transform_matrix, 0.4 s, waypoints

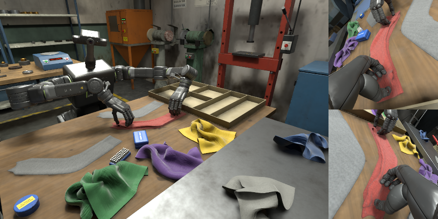R 590 -93 818, 0 0 -100, 75 66 0, 41, tips 15 17 124, 21 73 125, 4 73 125, -12 70 122, -28 71 109. L 699 176 819, 0 0 -100, -11 99 0, 33, tips 15 -25 125, 21 -73 125, 4 -73 125, -12 -69 122, -28 -72 109. Base. Camera 1329 -550 1272, -64 65 -42, 72 70 -2
right matrix: -0.656 0.755 0.000 0.590 0.755 0.656 0.002 -0.093 0.002 0.001 -1.000 0.818; gripper: 0.041; thumb: 0.015 0.017 0.124; index: 0.021 0.073 0.125; middle: 0.004 0.073 0.125; ring: -0.012 0.070 0.122; little: -0.028 0.071 0.109
left matrix: -0.994 -0.106 0.000 0.699 -0.106 0.994 0.001 0.176 0.000 0.001 -1.000 0.819; gripper: 0.033; thumb: 0.015 -0.025 0.125; index: 0.021 -0.073 0.125; middle: 0.004 -0.073 0.125; ring: -0.012 -0.069 0.122; little: -0.028 -0.072 0.109
base: 0.000 0.000 0.000

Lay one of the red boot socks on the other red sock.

right matrix: -0.656 0.755 -0.001 0.589 0.755 0.656 0.002 -0.094 0.003 0.001 -1.000 0.818; gripper: 0.053; thumb: 0.015 0.018 0.124; index: 0.021 0.079 0.125; middle: 0.004 0.081 0.125; ring: -0.012 0.074 0.122; little: -0.028 0.076 0.110
left matrix: -0.994 -0.106 0.000 0.699 -0.106 0.994 0.002 0.179 0.000 0.002 -1.000 0.819; gripper: 0.049; thumb: 0.015 -0.017 0.124; index: 0.021 -0.080 0.125; middle: 0.004 -0.079 0.125; ring: -0.012 -0.077 0.122; little: -0.028 -0.079 0.109
